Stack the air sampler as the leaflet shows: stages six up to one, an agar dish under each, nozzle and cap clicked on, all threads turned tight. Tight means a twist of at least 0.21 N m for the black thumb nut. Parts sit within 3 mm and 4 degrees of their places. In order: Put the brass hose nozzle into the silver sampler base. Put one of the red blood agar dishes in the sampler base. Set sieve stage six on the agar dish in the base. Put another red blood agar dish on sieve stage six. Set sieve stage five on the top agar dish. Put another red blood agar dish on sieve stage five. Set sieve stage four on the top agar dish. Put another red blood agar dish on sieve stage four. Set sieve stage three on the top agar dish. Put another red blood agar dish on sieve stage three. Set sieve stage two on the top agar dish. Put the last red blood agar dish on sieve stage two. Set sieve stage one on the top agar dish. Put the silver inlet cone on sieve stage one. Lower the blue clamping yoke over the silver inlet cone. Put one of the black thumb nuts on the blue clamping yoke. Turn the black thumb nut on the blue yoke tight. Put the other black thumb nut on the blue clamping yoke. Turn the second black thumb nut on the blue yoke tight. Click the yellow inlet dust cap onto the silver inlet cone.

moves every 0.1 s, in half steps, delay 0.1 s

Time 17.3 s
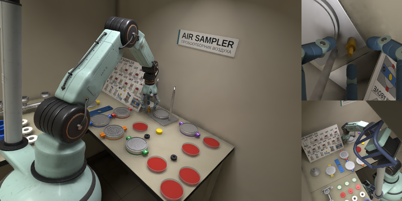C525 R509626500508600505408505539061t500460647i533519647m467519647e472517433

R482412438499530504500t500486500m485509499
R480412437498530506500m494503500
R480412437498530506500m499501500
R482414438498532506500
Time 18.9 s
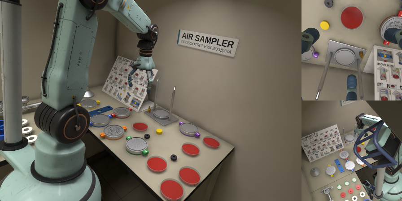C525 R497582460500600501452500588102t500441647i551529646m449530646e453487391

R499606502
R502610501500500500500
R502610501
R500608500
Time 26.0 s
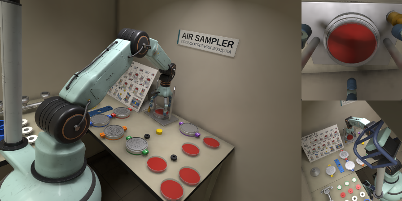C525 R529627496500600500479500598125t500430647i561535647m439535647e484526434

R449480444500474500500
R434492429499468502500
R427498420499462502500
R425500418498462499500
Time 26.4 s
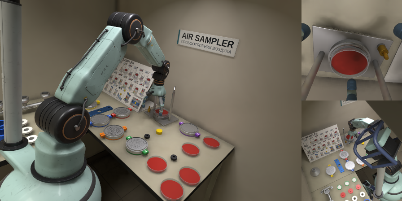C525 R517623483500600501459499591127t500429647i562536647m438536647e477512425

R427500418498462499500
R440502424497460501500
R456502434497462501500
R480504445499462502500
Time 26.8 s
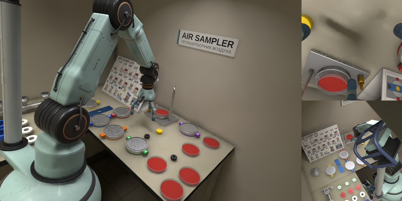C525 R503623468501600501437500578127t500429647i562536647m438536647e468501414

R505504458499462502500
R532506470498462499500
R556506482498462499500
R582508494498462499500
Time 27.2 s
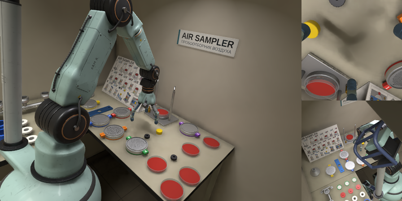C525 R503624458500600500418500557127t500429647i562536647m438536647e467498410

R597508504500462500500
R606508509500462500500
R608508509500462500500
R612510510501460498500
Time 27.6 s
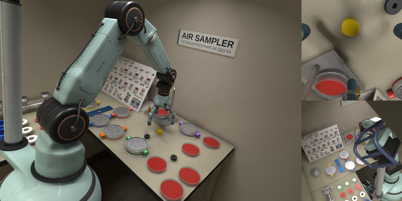C525 R526625458499600500404499527127t500429647i562536647m438536647e477504413

R612510510501460498500
R612508510501462498500
R608508511501464498500
R596508509501466498500
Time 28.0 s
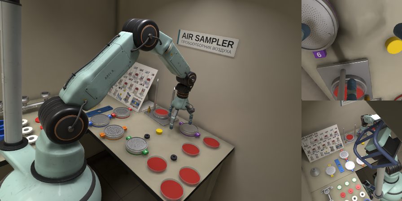C525 R551627460499600500400499499127t500429647i562536647m438536647e491516417

R582506507501472498500
R559504506501480498500
R539504504501486498500
R520502502
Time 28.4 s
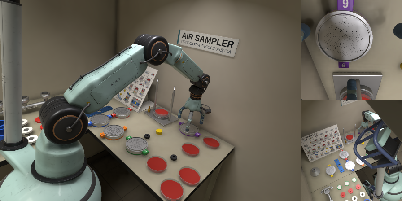C525 R567629462499600500402499479127t500429647i562536647m438536647e501527418

hold
hold
hold
R495506509500504500500
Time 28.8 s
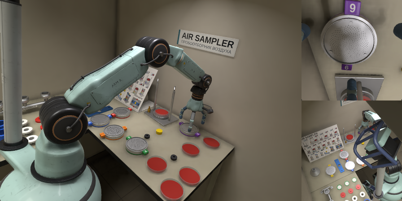C525 R568629462500600500402500478127t500429647i562536647m438536647e503529419

R493512517501510498500
R490520520501512498500
R490526520500514500500
R493530515500510500500
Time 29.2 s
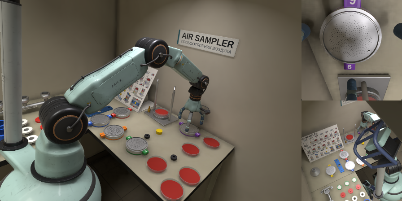C525 R566632465500600500401500485127t500429647i562536647m438536647e502530420

R498532506
R499530502
R500528500
R500516500
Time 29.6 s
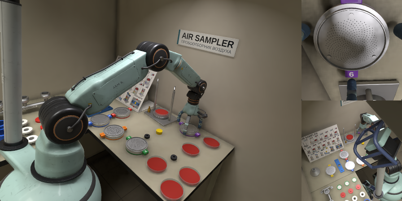C525 R566639467500600500401500488127t500429647i562536647m438536647e503534422

hold
hold
R500500500t500512500i490494500m510494500
hold
Ri491494500m509495500
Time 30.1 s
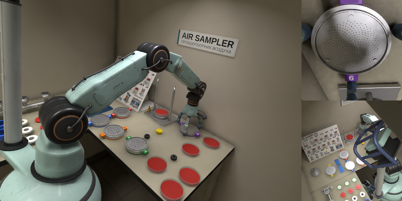C525 R566640467500600500401500488123t500431647i561535647m440535647e504535422

Rt500500501i497498501m503498501
Rt500507502i488493502m512493502
Rt500515501i479488501m521488501
Rt500517501i479488501
Rt500516500m521489500
Ri479488500
hold
Ri479487500m520488500
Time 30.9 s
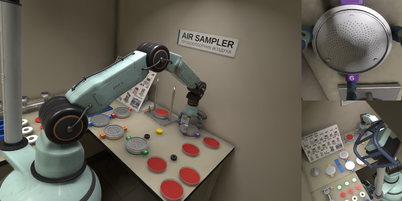C525 R566640467500600500401501488111t500437647i555532647m445532647e504535422

hold
hold
R500502500
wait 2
R500488500
R497474497
R488460486
R472456474500502500500
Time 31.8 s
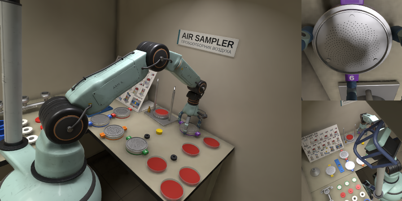C525 R566638466500600500401500488111t500437647i555532647m445531647e503533422

R451464470500508500500
R433478472500514500500
R416486482500524500500
R405492489497532501500
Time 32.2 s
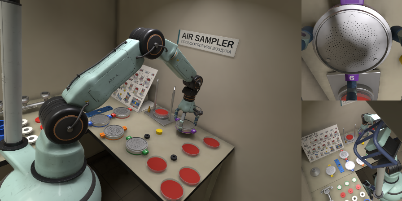C525 R556631461501600501400501493111t500437647i555532647m445531647e496521418

R397494493497536501500
R397494495499538502500i480486500m521489500
R397494493499538502500
R397494493499538502500
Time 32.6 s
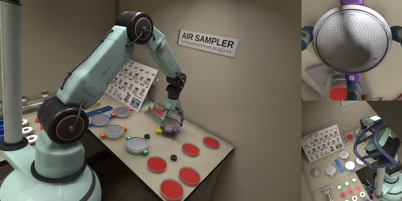C525 R534629459501600500402501520111t500437647i555532647m445531647e484509416

R397494493499538502500
R401494496499536502500
R411494501499536502500
R424494507499538502500
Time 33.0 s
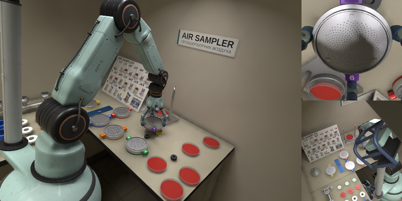C525 R512628457501600500411501546111t500437647i556531647m446532647e473501413

R449496515499536502500
R469496524499534502500
R490498532500534500500m519488500
R506498540500532500500
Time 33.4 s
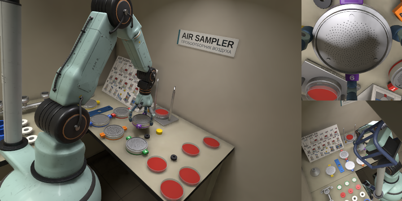C525 R500627461500600499427501569111t500437647i556531647m446532647e467499413

R523498547501530503500
R536498551501530503500
R549498557500530500500
R556498562500530500500
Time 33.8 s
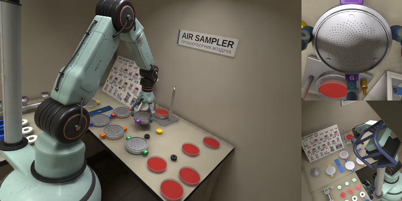C525 R504627470500600500445500584111t500436647i556531647m446531647e470504418

R558500562500530500500
R557500560501530498500
R555498559501528498500
R548498553502524501500
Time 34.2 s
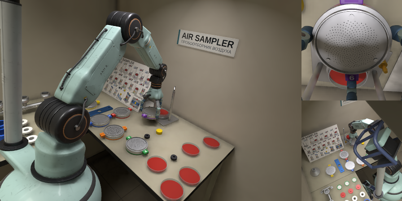C525 R516627484500600499466501594111t500436647i556531647m446531647e477513426

R536500539502518501500
R523500526501514498500
R512498514
hold
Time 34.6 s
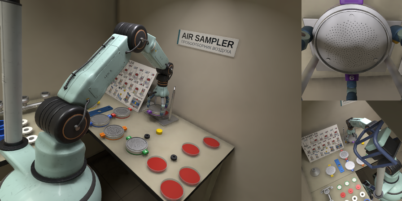C525 R525627493500600499481501598111t500436647i556531647m446531647e481521431

hold
hold
R506500506
R517502514502500501500
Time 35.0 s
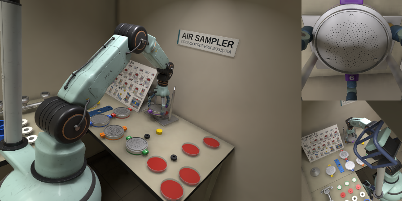C525 R525627493500600499481501598111t500436647i556531647m446531647e481521431

R526502519
R529500522
R525504521500502500500
R520506517
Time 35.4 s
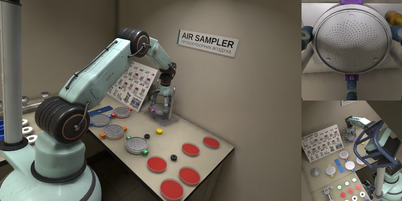C525 R530627497500600500481500598111t500436647i556531647m446531647e484526434

R512510510
R505514504
R502516501
R500516500
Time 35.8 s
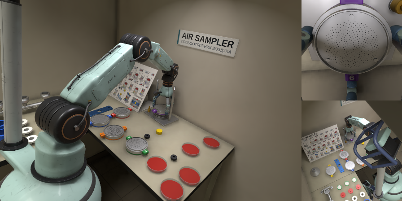C525 R533630499500600500482500598111t500436647i556531647m446531647e486531436

R498516499
R498514499
R500508500
hold
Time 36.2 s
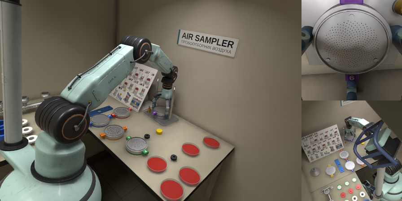C525 R533633499500600500482500598111t500436647i556531647m446531647e487532436

R500500500
hold
Rt501512501i484490501m514490501
Rt500504501i495497501m505497501
Rt500499500i501501500m499501500
Rt500497500i503501500m498502500
Rt500496500i504502500m496502500
hold
Rt500497500i501501500m498501500
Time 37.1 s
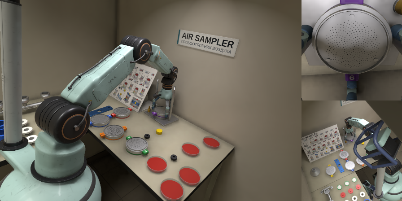C525 R533633499500600500482500598116t500434647i558533647m444533647e487532436

Rm498501499
Rt500499499i500501499
hold
Rm499501500
hold
Ri501500500
R500498500
R500488500
R499472497
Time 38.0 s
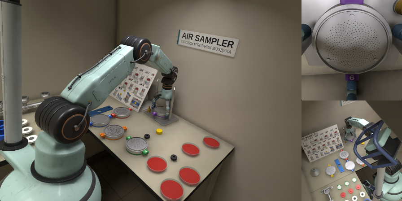C525 R533633499500600500482500598124t500430646i561535647m439535647e487532436

R488456490
R477448480
R458454466
R441466448500500500500
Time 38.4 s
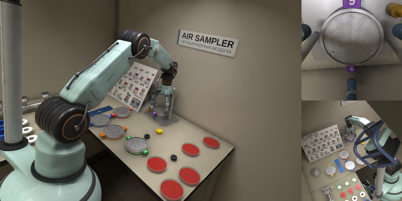C525 R530625497500600500482500598124t500430646i561535647m439535647e484526433

R433472435
R438478426t500506500i495497500m505497500
R462488423499502502500t500505500i498499500m502499500
R491498422t500508501i490495501m509495501
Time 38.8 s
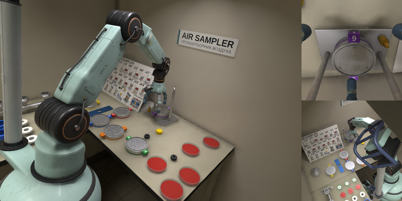C525 R517619484501600501482499598122t500431646i560534647m440534647e475509423

R526508418497502501500t500502500i495498500m504498500
R551514418498504499500i496498500
R566520418498506499500t500500499i497498500m502499500
R569520421t500502500m503498500
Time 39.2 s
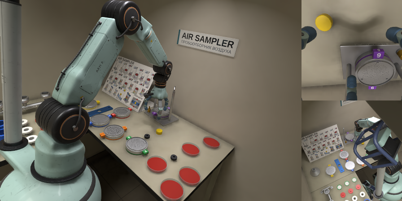C525 R521620466500600501484499599108t500437647i553531647m446531647e475504414

R571520422500504500500t500504501
R571522422500504500500i495497500m504498500
R574522419498504499500t500511500i486492499m513493499
R573522422498504499500t500502500i497498500m503498500
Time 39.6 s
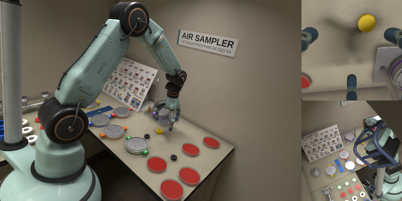C525 R536624449500600501488499599102t500440647i550529647m449529647e482505410

R570522424499504497500t500499500i504502500m497502500
R568520423499504497500m493504500
R562516431500504500500
R552514441500504500500t500499499
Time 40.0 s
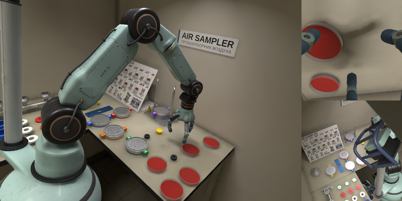C525 R551629432500600500491500600098t500442647i549528647m451528647e491508405

R538512460
R525508474i501501500
R512504487
hold
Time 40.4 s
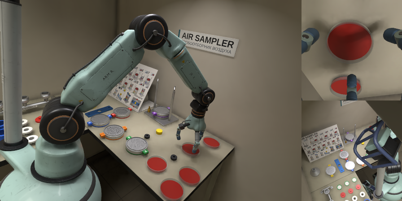C525 R560631422500600501492499600101t500441646i550529647m449529647e497512401

hold
hold
R503510505
R506522508498502499500
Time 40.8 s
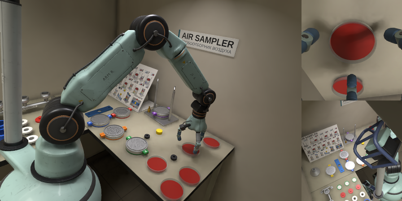C525 R561632421500600500492500600102t500441646i551529647m449529647e498512401

R506530508
R505534506
R503530503
R500524500
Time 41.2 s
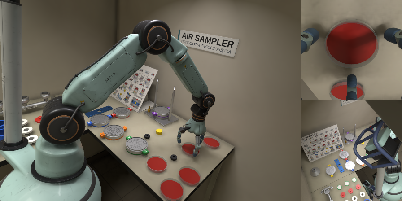C525 R562637423500600500493500600102t500441646i551530647m449529647e501516403

R500514500
hold
hold
Rt500507501i496497500m505497500
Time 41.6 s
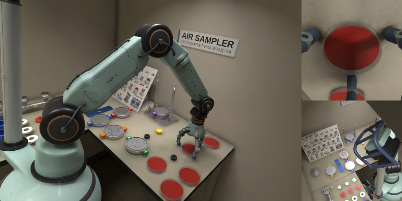C525 R562641423500600500493500600102t500441646i551530647m449529647e502517404

Rt500513501i490494500m510494500
Rt500512500m510494500
Rt500498500i499499500m501499500
Rt500502499i493496499m508495499
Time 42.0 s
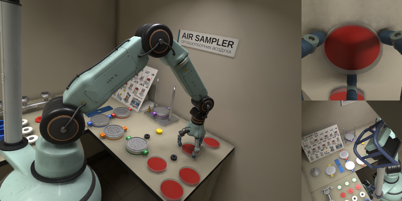C525 R562641423500600500493500600086t500450647i545526647m455526647e502517404

Rt500509499i485492498m516491498
Rt500514498i481489497m520489497
Ri482490497
Rm518490497
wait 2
R499488502
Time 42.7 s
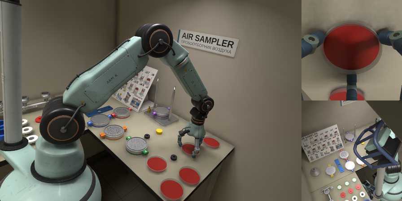C525 R562641423500600500493500600084t500449647i543524647m457525647e502517404

R497474503
R486466512
R474466523500498500500
R458474541500496500500
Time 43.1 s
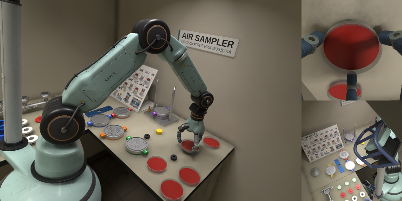C525 R561636424500600500493500600084t500449647i543524647m457525647e499515404

R443484553
R433486565500496500500
R428488569
R427486571500496500500
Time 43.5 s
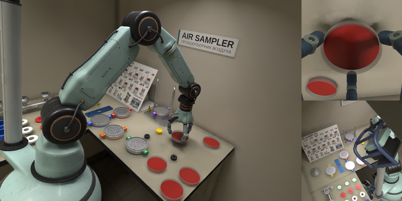C525 R547631437501600500490501600084t500449647i543524647m457525647e491510407

R425486571499496502500
R425486571499496502500
R427486571502496501500
R427486571502496501500
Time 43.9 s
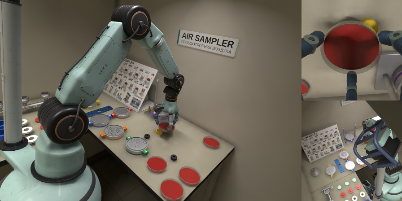C525 R531628453501600499487501599084t500449647i543524647m457525647e483507412

R427486571501494503500
R437486579
R452488585500496500500
R478490588500496500500
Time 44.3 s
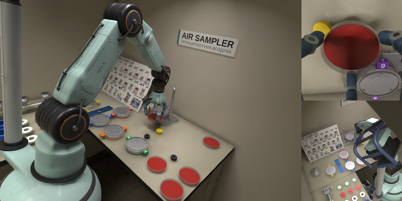C525 R517625469501600500484501599084t500449647i543524647m457525647e476506417

R504492585
R529494574
R544496566502498501500
R551498556
